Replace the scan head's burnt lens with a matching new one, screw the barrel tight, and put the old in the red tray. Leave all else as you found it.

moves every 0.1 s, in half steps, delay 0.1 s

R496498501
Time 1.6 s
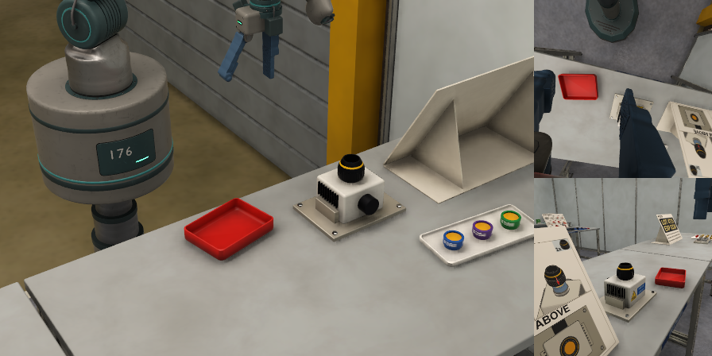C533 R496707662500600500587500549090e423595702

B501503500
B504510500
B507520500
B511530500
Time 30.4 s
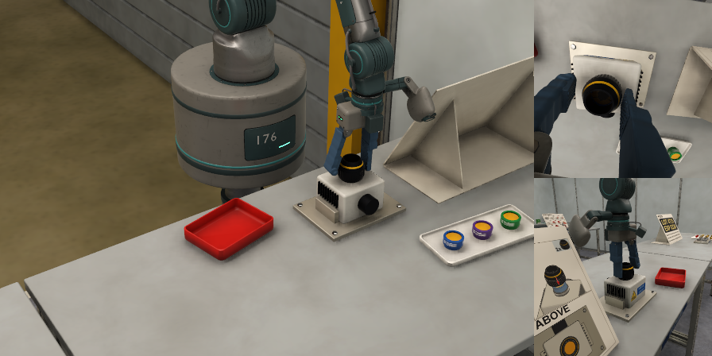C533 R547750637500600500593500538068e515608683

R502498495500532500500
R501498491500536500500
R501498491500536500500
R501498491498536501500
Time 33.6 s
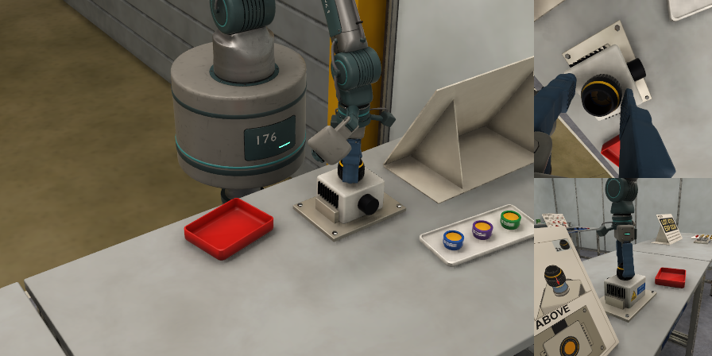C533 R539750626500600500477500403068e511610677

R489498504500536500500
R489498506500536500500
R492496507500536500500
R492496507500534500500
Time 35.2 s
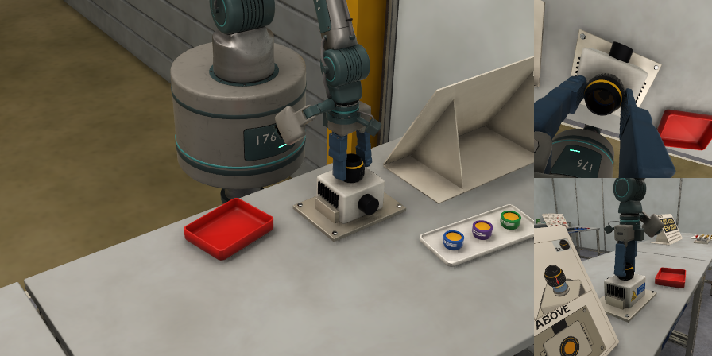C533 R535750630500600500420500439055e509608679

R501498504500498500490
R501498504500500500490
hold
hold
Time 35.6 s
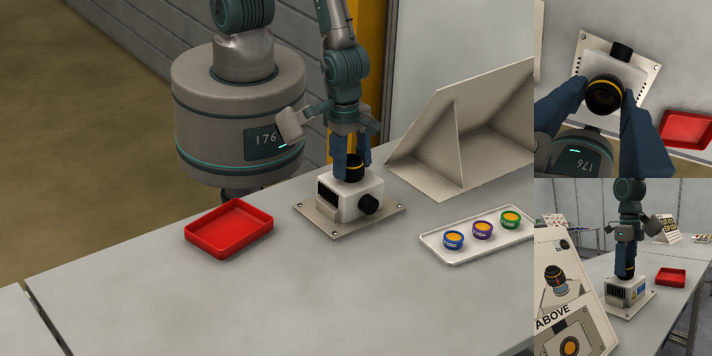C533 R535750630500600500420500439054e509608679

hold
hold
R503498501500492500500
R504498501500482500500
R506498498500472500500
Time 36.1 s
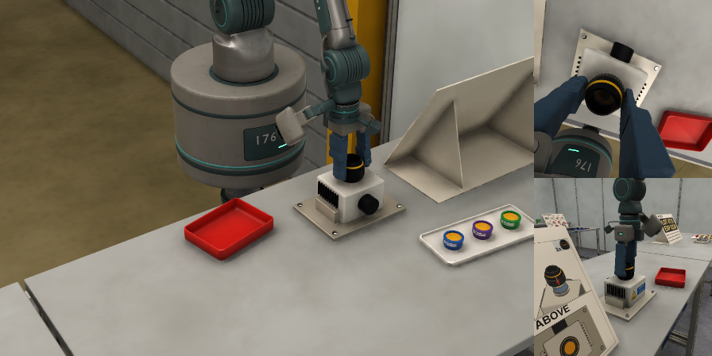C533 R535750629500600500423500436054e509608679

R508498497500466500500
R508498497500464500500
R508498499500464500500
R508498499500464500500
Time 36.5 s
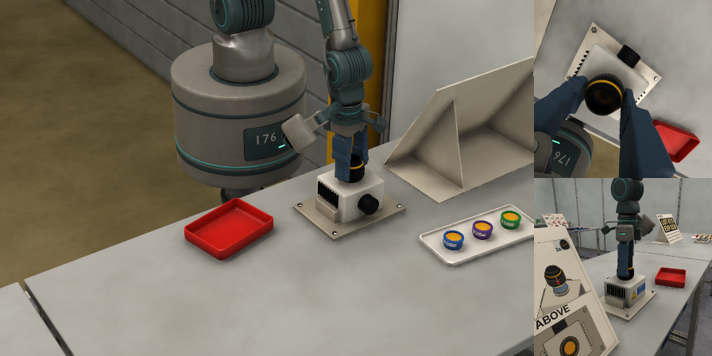C533 R536750628500600500441500419054e510609678

R510496499500464500500
R511496501500462500500
R511496501500462500500
R511496501500464500500
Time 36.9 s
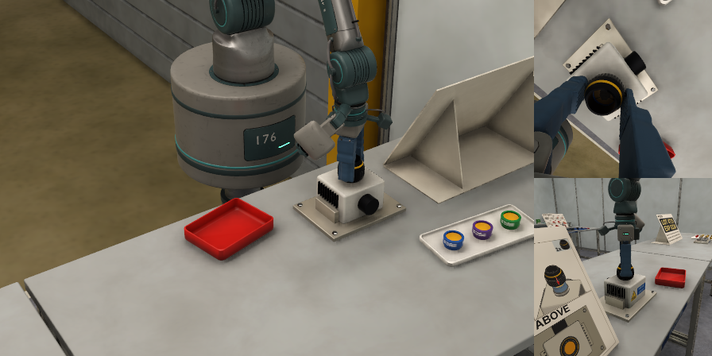C533 R538750627500600500466500406054e511609678

R511496502500464500500
R511496502500464500500
R512494504500464500500
R512494504499464498500
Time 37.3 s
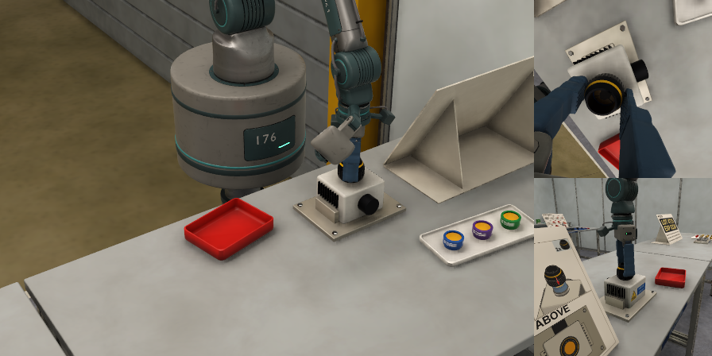C533 R540750627500600500496500400054e512610678

R512494504499464498500
R513494506500464500500
R513494506500464500500
R513494506499464498500
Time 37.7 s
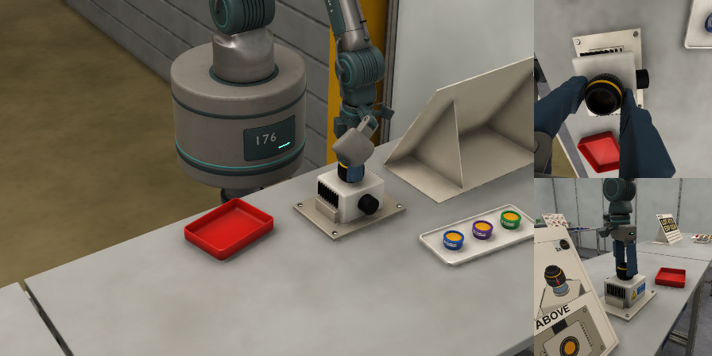C533 R541750627499600500520500402054e513610678

R513492508499464498500
R513492508499464498500
R511492509500464500500
R511492509500466500500
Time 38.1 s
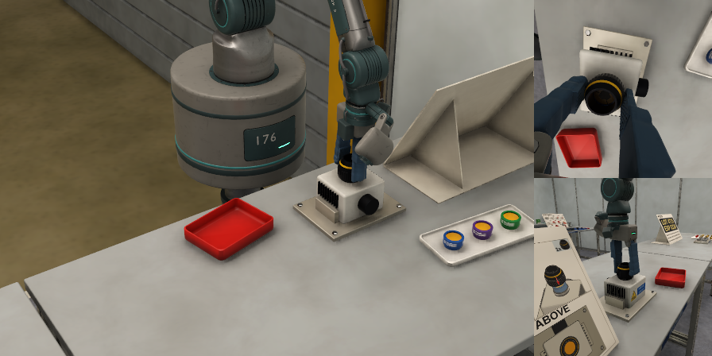C533 R543750627500600500546500411054e513610678

R512492511499466498500
R512492511499464498500
R510492511500464500500
R511490513500464500500
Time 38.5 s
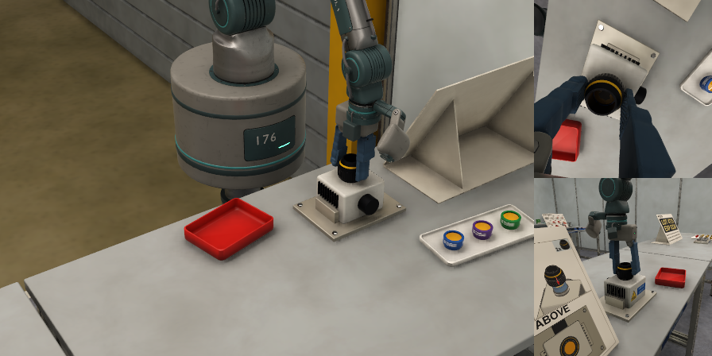C533 R545750628500600500569500427054e514610679

R509490514500466500500
R509490514502466499500
R507490514502464499500
R507490514502464499500
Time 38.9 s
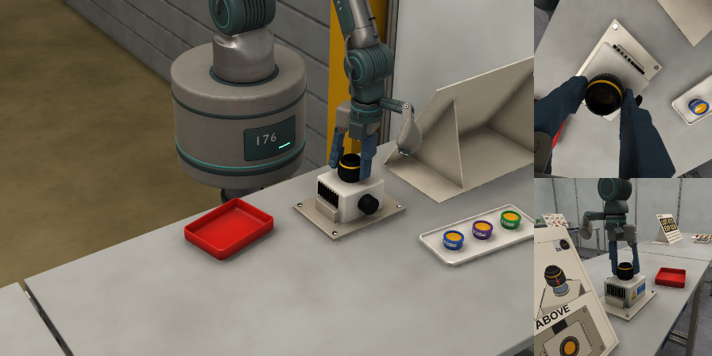C533 R546750630500600500586500449054e515610680

R507490514500466500500
R505490515500466500500
R506490517502464499500
R506488517502464499500
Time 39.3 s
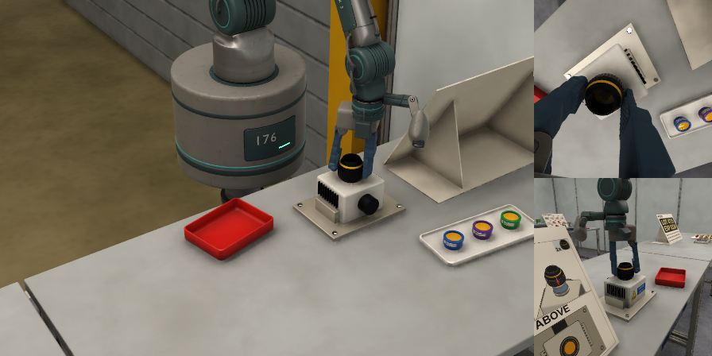C533 R547750632500600499597500474054e515609681

R504488518502466499500
R503488516500466500500
R501488516501466502500
R501488516501466502500
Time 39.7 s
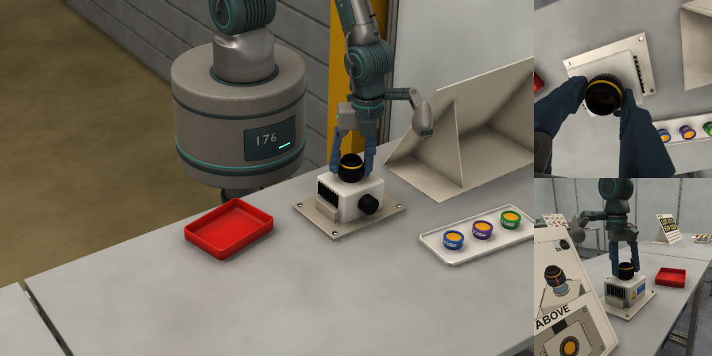C533 R547750634501600499600499505054e515609682

R501488516501464502500
R500488517501464502500
R500488517501466502500
R499488515501474502500
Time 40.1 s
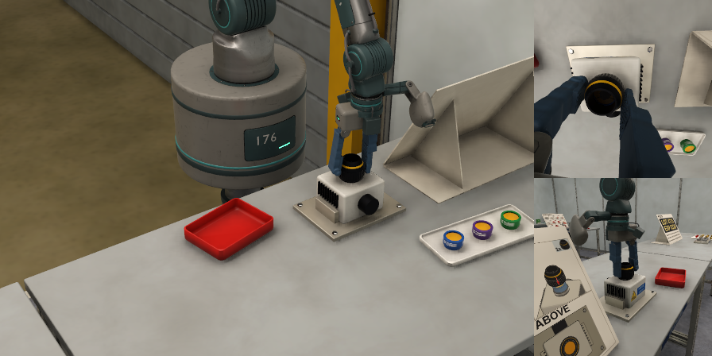C533 R547750635501600499596499529054e515608683

R500488513501482502500
R499488511501490502500
hold
hold
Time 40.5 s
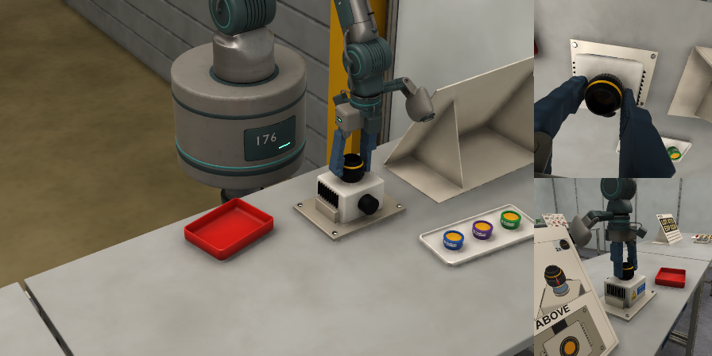C533 R547750636501600500591499540054e515608683

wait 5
R501490508
R501494508501502502514
hold
hold
hold
hold
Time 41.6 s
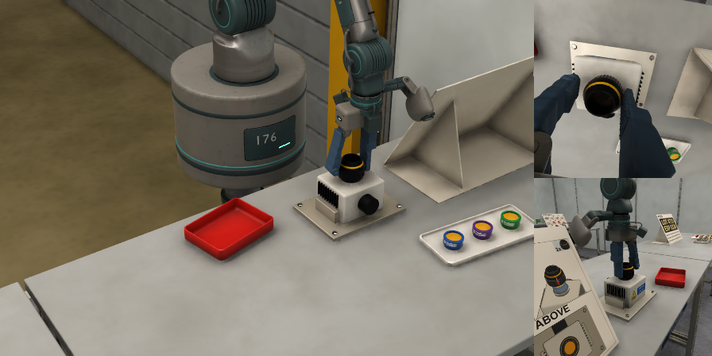C533 R547750637500600500592500540068e515608684

R503498497500508500500
R503498497500516500500
R503498497500524500500
R502498495500532500500
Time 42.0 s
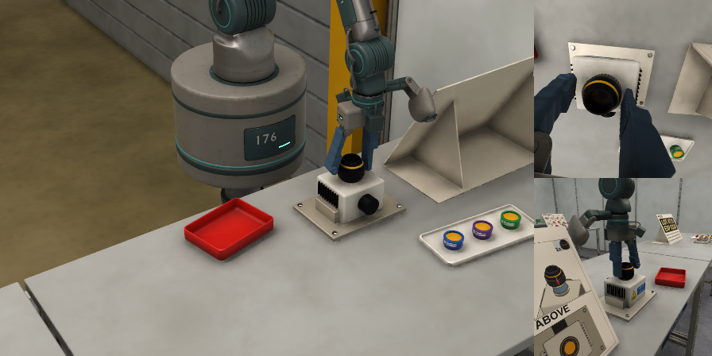C533 R548749637500600500594500534068e515608683

R502498493500536500500
R501498491500536500500
R501498491500536500500
R499498492500536500500
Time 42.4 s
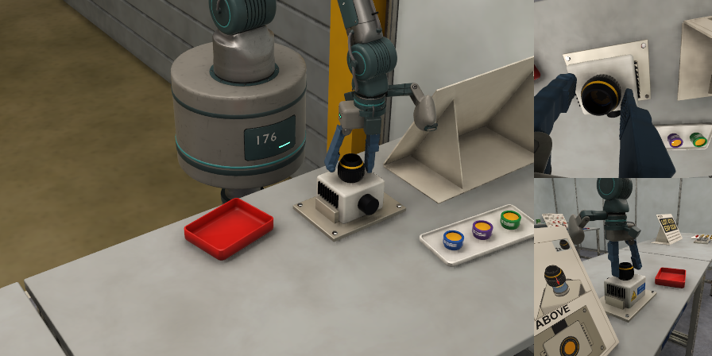C533 R548750635500600500600500509068e516609682

R499498492498536501500
R499498492498536501500
R499496492500534500500
R497496491500534500500
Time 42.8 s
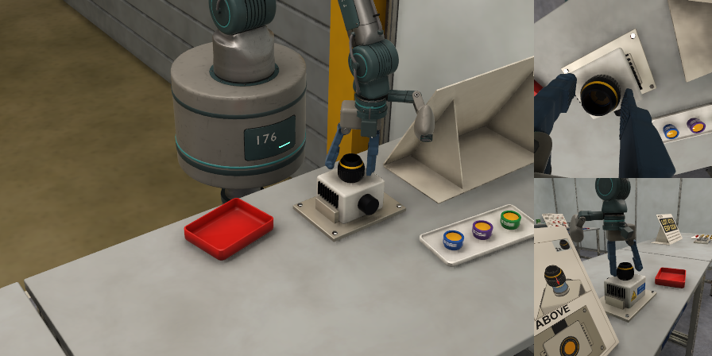C533 R548750633500600500598500481068e516610681

R493498492500536500500
R493498492497536499500
R493498492497536499500
R494498494500534500500
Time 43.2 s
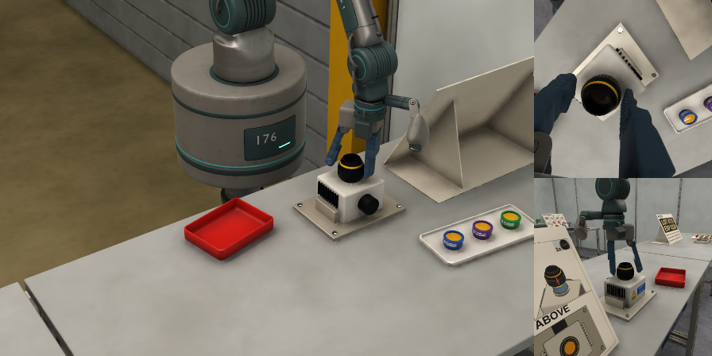C533 R548750630500600500589500455068e515610680

R494498494500534500500
R494498494500536500500
R492498494500536500500
R492498494500536500500
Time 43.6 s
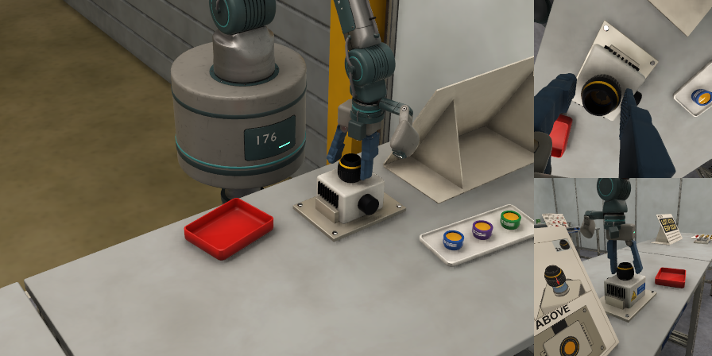C533 R546750628500600500571500430068e515610679

R492498496500534500500
R490498497500534500500
R490498497498536501500
R490498497498536501500
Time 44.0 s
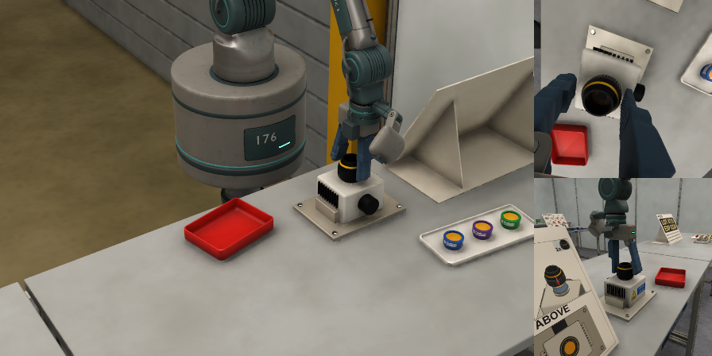C533 R545750627500600500553500415068e514611678

R489498498500534500500
R489498498500534500500
R489498499500536500500
R489498499500536500500
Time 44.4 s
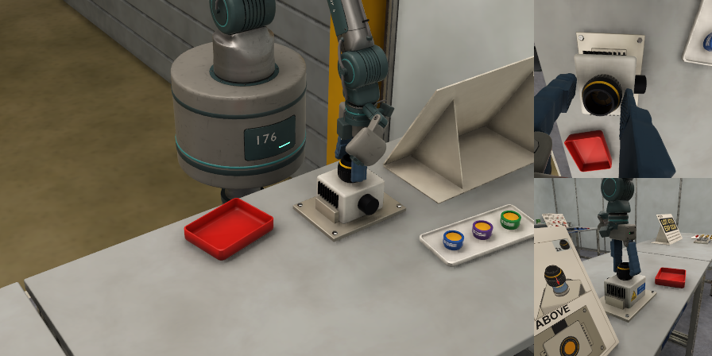C533 R543750626500600500528500404068e513610678

R489498499501536502500
R490498501501534502500
R490498501500534500500
R488498502500536500500
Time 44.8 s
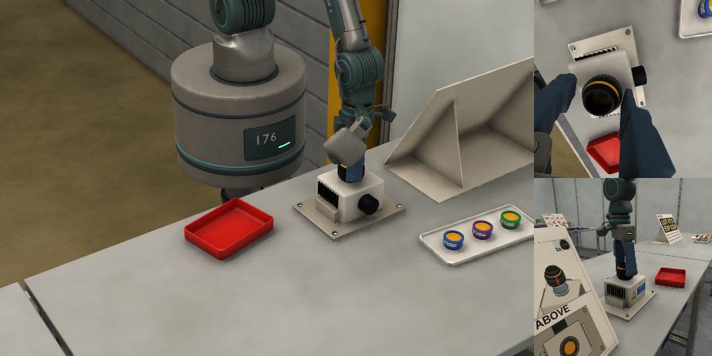C533 R541750626500600500500500400068e512610677

R489496504500536500500
R489496504498536501500
R489498504498536501500
R489498506500534500500
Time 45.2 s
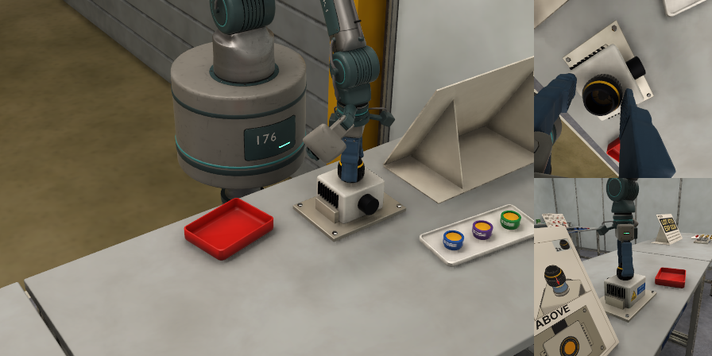C533 R538750626500600500473500404068e511610678

R489498506500534500500
R489498506500536500500
R490498508500536500500
R491498510500534500500
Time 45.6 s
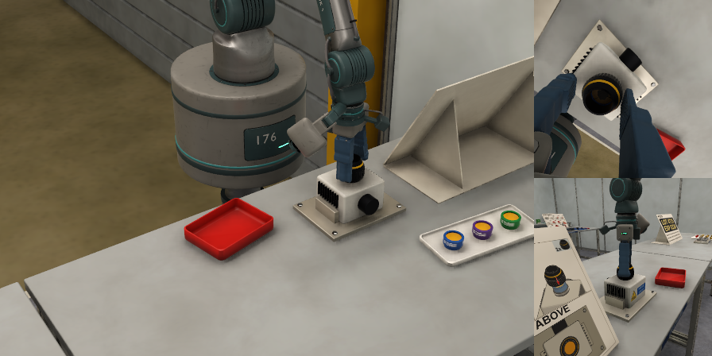C533 R536750627500600500448500415068e510609678

R493498511500534500500
R495498510500534500496
R497498510500528500500
R498498507500520500491
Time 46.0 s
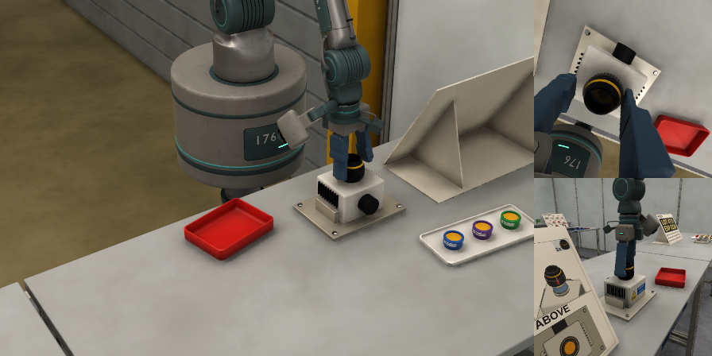C533 R535750629500600500427500432068e509608679

R500498506500510500500
R502498506
hold
hold
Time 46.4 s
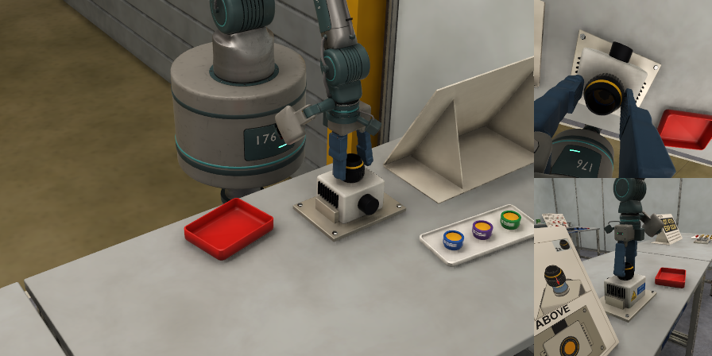C533 R535750630500600499421500439059e509608679

R501498504500500500460
R501498504500500500460
R501498504500500500490
R501498504500498500490
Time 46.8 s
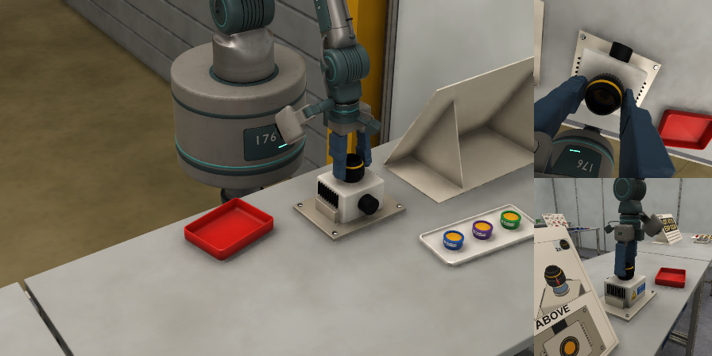C533 R535750630500600500421500439055e509608679

R501498504500498500490
hold
hold
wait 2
R503496503500492500500
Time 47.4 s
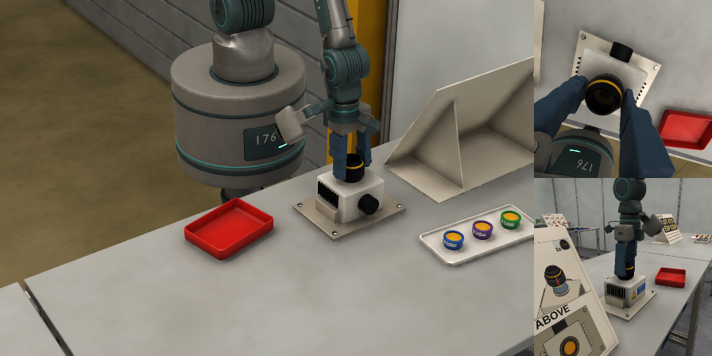C533 R535750630500600500421500439054e509608679

R504496501500484500500
R506496500500474500500
R508496497500466500500
R508496497500462500500
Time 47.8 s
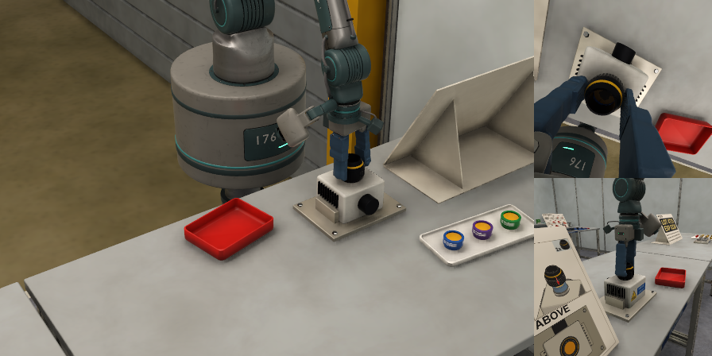C533 R535750629500600500428500431054e509608679

R510494499500462500500
R510494499500464500500
R511494501500464500500
R511494501500462500500
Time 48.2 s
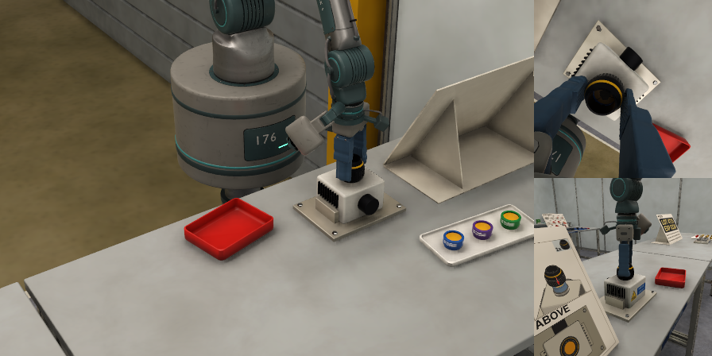C533 R537750628500600500450500414054e510609679

R511494501500462500500
R511494502500464500500
R511494502500464500500
R511494502500464500500
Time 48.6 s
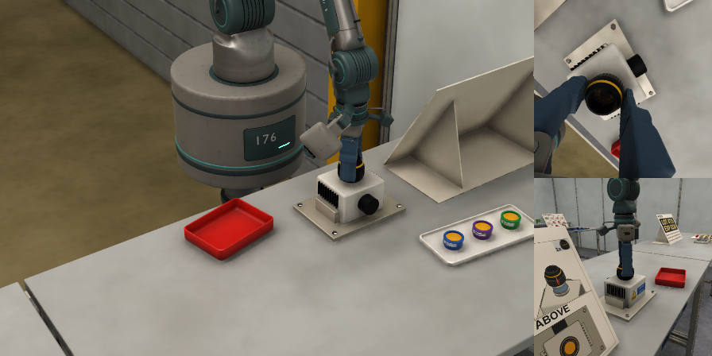C533 R538750627500600500475500403054e511609678

R512492504500462500500
R512492504499462498500
R512492504499464498500
R513492506500464500500
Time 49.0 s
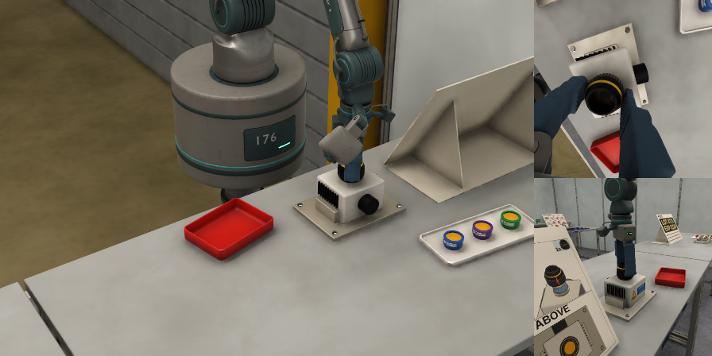C533 R540750627499600500503500400054e512610678

R513492506500464500500
R513492508502464499500
R513492508501464497500
R511492509501464497500
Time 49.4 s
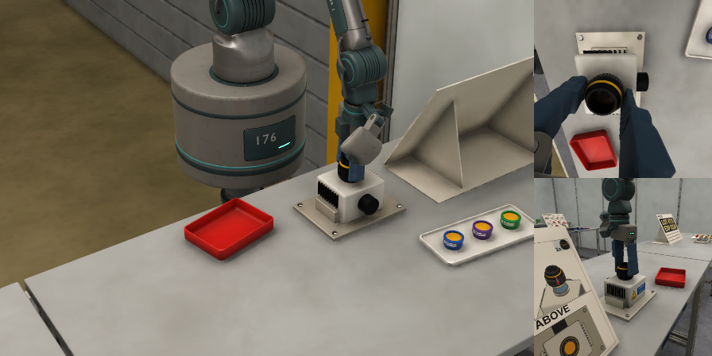C533 R542750627499600499530499405054e513610678

R512492511502464499500
R512492511502464499500
R512490511502464499500
R510490511502464499500
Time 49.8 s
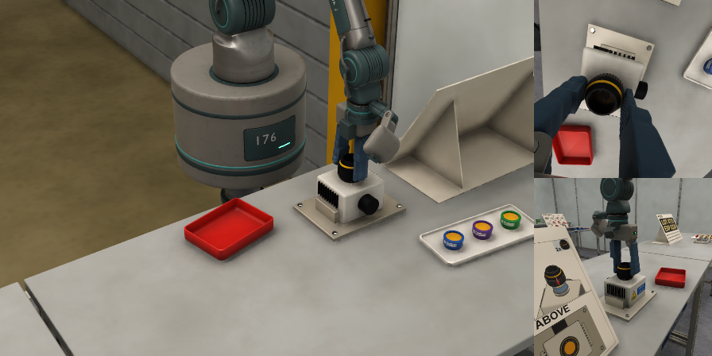C533 R544750628500600499555499417054e514610679

R511490513502466499500
R509490514502466499500
R509490514503464501500
R510490516503464501500
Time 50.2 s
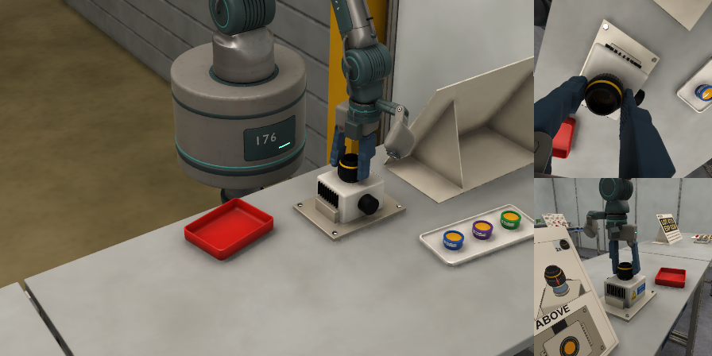C533 R545750629500600499578499437054e514610680

R508490516503464501500
R508488516503466501500
R508488516503466501500
R506488517503466501500
